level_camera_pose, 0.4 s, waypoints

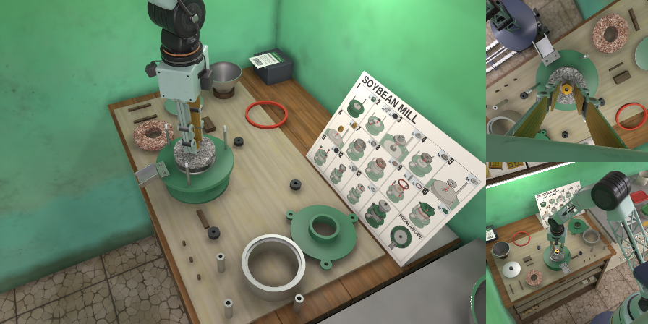R -129 667 731, 0 100 0, 22 0 97, 38. Base. Camera 835, 0 72 70, 100 0 0
R468667433500600500522500597038 B500500500

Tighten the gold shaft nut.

R468667433500600500478500598013 B500499500
